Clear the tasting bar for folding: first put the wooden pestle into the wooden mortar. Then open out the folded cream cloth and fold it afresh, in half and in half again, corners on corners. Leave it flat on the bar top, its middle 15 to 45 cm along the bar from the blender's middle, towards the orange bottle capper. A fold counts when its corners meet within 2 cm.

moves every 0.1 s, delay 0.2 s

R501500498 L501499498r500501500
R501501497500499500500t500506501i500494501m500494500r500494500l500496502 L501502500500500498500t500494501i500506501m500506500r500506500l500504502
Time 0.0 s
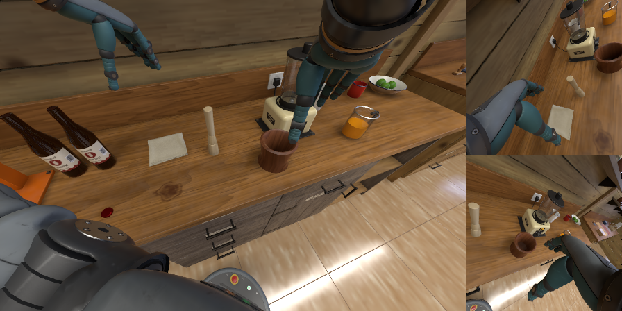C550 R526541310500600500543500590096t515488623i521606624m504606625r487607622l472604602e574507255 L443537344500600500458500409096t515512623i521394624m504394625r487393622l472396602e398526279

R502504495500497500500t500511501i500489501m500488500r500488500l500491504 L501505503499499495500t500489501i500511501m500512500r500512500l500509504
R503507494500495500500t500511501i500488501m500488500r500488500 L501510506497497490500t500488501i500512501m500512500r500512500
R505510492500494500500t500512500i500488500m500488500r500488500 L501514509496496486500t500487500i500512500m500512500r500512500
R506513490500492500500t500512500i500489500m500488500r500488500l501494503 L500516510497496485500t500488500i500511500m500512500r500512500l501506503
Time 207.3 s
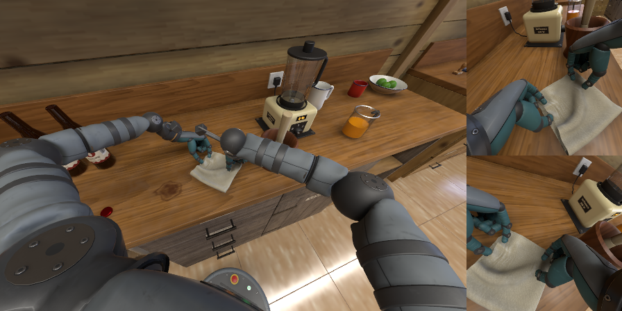C550 R495614340481598494541514590013t515527624i515566625m507544574r490540566l479539560e550560281 L469618351532588464436492424014t515473625i515433625m506457574r490459566l478461559e404556296

R484484487500490508500e509493499
R485486488501491508500e508495499
R492492492500495505500
R498497497
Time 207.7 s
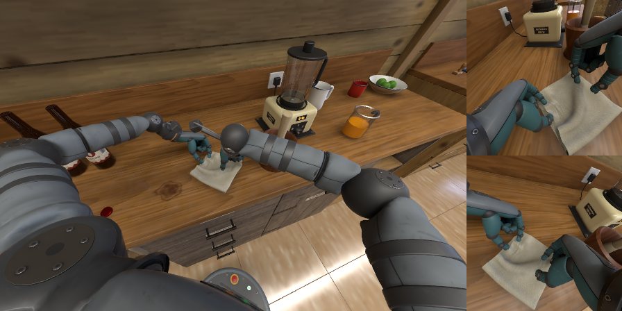C550 R488607335472596491528517595013t515527624i515566625m507544574r490540566l479539560e554557281 L469618351532588464436492424014t515473625i515433626m506457574r490459566l478461559e404556296

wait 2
R500500498 L500502498i499493500
L500500498
L500498498
L499496499
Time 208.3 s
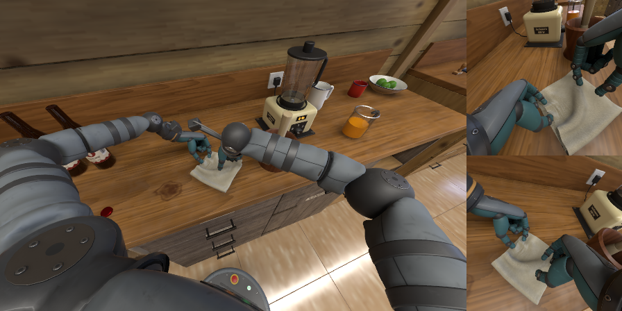C550 R487607335471595490526518595013t515527624i515566625m507544574r490540566l479539560e554557281 L469618351531588464436492424014t515473625i515432626m506457574r490459566l478461559e404556296

L495494500i499497500
L492492501i499500500
L489489502i500504500
L487487502i501505500
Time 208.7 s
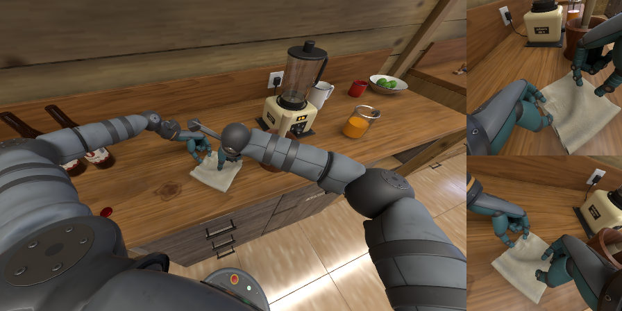C550 R487607334471595490526518595013t515527624i515566625m507544574r490540566l479539560e554557280 L467616350531588464436491424017t515473625i514427626m506457574r490459566l478461559e403555295

L483484503i501505500
L479481505
L480482504
L483485503
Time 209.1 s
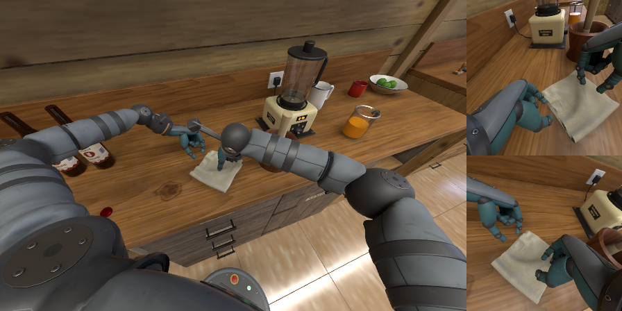C550 R487607334471595490526518595013t515527624i515566625m507544574r490540566l479539560e554557280 L460610352531588464436492424014t515473625i515432626m506457574r490459566l478461559e401553293

L491491501
hold
L501499499
hold
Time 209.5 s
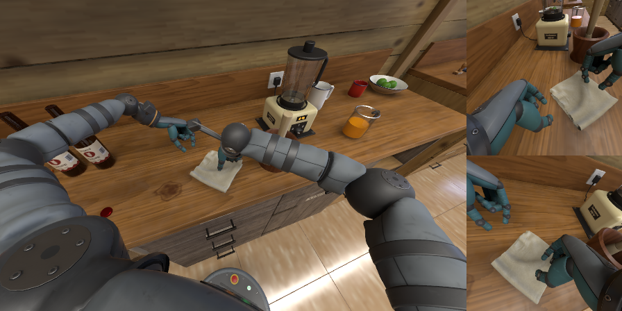C550 R487607334471595490526518595013t515527624i515566625m507544574r490540566l479539560e554557280 L454605354531588464436492424014t515473625i515432626m506457574r490459566l478461559e401553292

R500500500 L501500498
R498502505501499502500 L504503498
R495505511502499505500 L506506498
R494507516502499507500 L508508498
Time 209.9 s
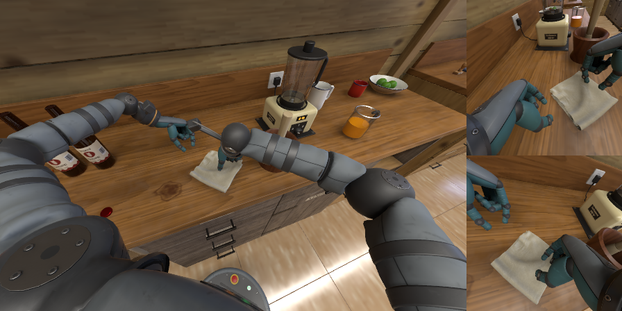C550 R487607335470595490526518595013t515527624i515566625m507544574r490540566l479539560e554558281 L454606354531588464436492424014t515473625i515432626m506457574r490459566l478461559e401553293

R494508518503499507500 L509509497
R494508518503499507500 L509509497
R493507517503499507500 L509510497
R493507517503499507500 L510510497
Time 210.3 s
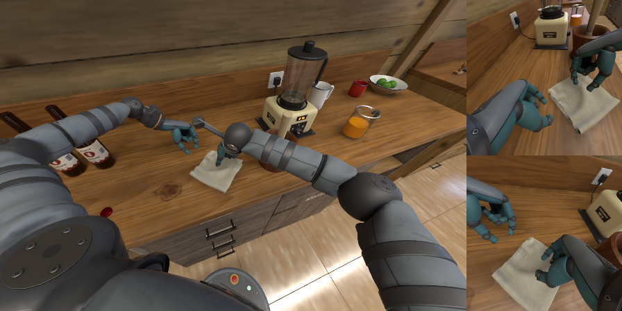C550 R484610343462592493522517596013t515527624i515566625m507544574r490540566l479539560e551562280 L458609354531588464436491424014t515473625i515432626m506457574r490459566l478461559e402554293

R494508518503499507500 L510509497
R494507516502499507500 L508507498e504500506
R495505513502499506500 L506506498
R497503506 L504503498
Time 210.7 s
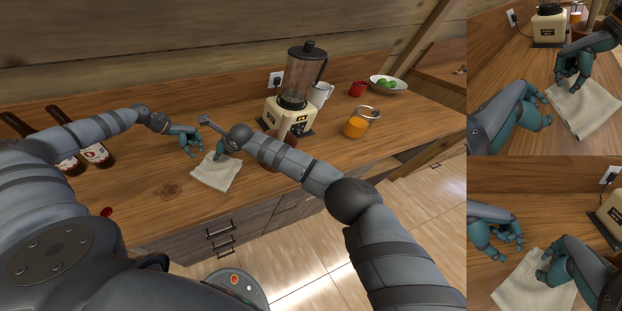C550 R480614351452588495519516597013t515527624i515566625m507544574r490540566l479539560e546566280 L462614353531588464436491424014t515473625i515432626m506457574r490459566l478461559e403555295

hold
L501499498
hold
hold
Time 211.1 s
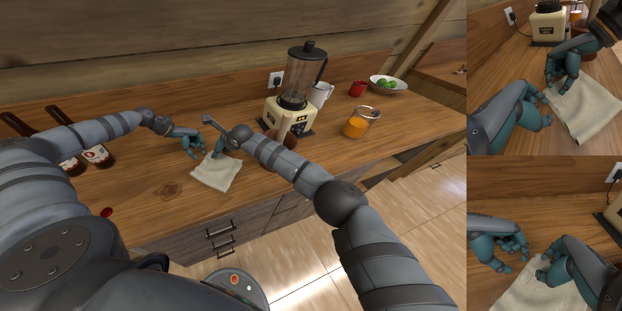C550 R479615354449586495517516597013t515527624i515566625m507544574r490540566l479539560e544566280 L463616353531588464436491424014t515473625i515432626m506457574r490459566l478461559e403555295

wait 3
R501498497
hold
R501499498
hold
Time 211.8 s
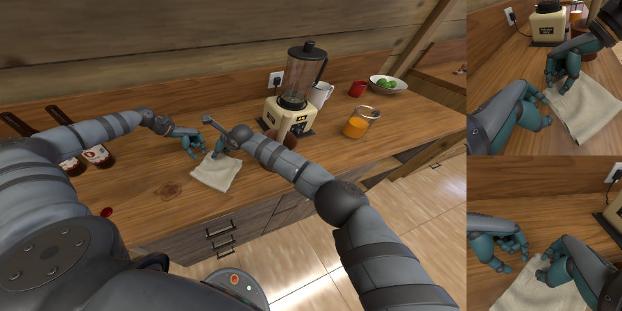C550 R479615354449586496518515597013t515527624i515566625m507544574r490540566l479539560e544566280 L463615353531588464436491424014t515473625i515432626m506457574r490459566l478461559e403555295

R500501498 L500500497
R500503498 L501502496
R501505499 L501503494
R501505499 L501504493
R500505499 L501503495
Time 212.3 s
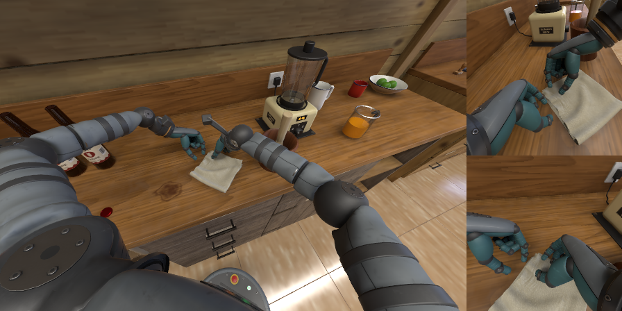C550 R479616354449586496518515597013t515527624i515566625m507544574r490540566l479539560e544567280 L463616352531588464436492424014t515473625i515432626m506457574r490459566l478461559e403555295

R500504499 L503502497
R501502498 L503502497
R501501498 L503502497
R501502498 L503502498
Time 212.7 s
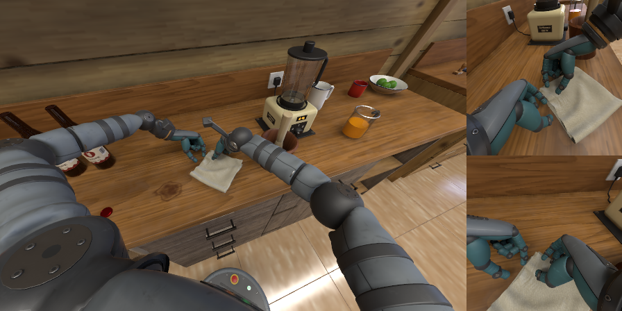C550 R479618355449586496518515597013t515527624i515566625m507544574r490540566l479539560e543568280 L464618351531588464436491424014t515473625i515432626m506457574r490459566l478461559e403555295

L502502499
R501502497i499502500 L502502499
L503502499
L505501499i499499500
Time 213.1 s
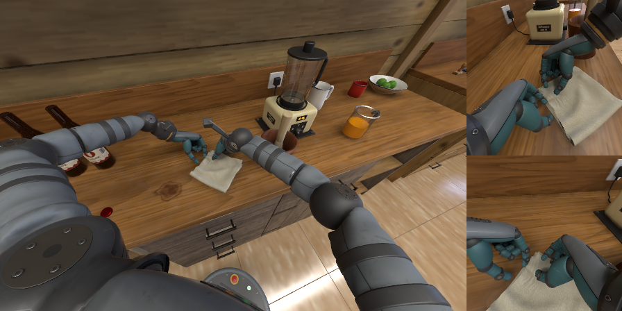C550 R479618355449586496518515597012t515527624i516565625m507544574r490540566l479539560e543568280 L464619351531588464436492424013t515473625i515434626m506457574r490459566l478461559e403555295

L505501499i499498500
Ri499502501 L505501499i499497500
L505501499
Ri499503501 L505501499i499495500
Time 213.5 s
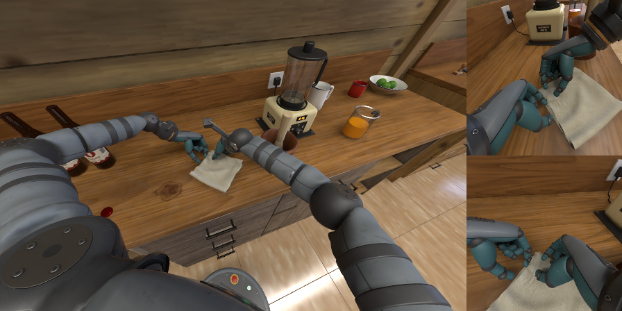C550 R479618355449586496518515597012t515527624i515565625m507544574r490540566l479539560e543568280 L466619352531588464436492424012t515473625i515436625m506457574r490459566l478461559e404556296

L505500500
L504500500i499494501
Li500494501
hold
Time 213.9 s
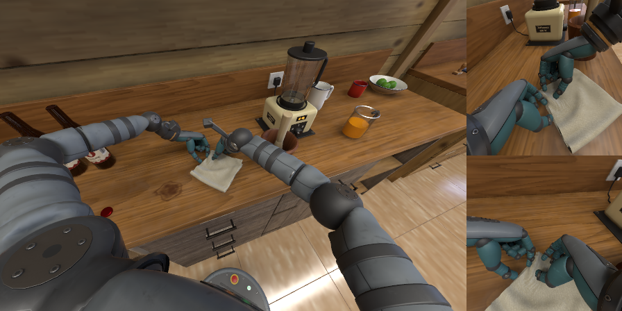C550 R479618355449586496517515597012t515527624i515565625m507544574r490540566l479539560e543568280 L468619352531588464436492424013t515473625i515434624m506457574r490459566l478461559e405556297

Ri499504501
Ri499504500 Li499496501
R501501498
R501499498
R502497498500500500500i498504501
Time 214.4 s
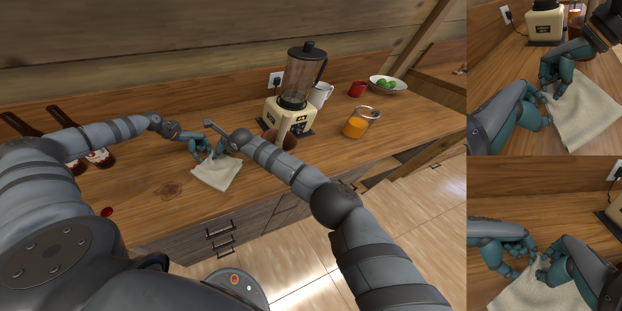C550 R479618355449586496517515597013t515527624i515566625m507544574r490540566l479539560e543568280 L468619352531588464436492424014t515473625i515432625m506457574r490459566l478461559e405556297

R503497499501500500500
R504498500502500500500
R505500501503500500500
R505501500503500500500i500499500
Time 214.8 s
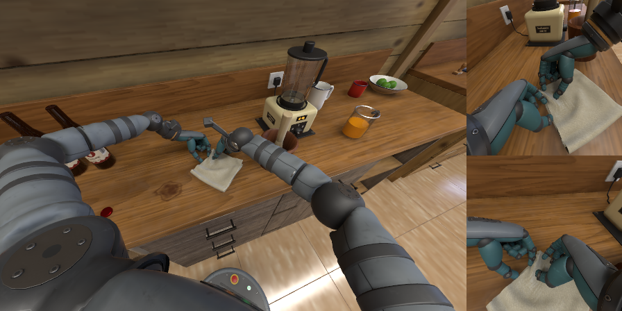C550 R480618355449586497517514598014t515527624i514569626m507544574r490540566l479539560e544568280 L468619352531588464436492424014t515473625i515432625m506457574r490459566l478461559e405556297

R503502499i500498500
R502503498i501497499 Li498497501
R503503497
R504503496
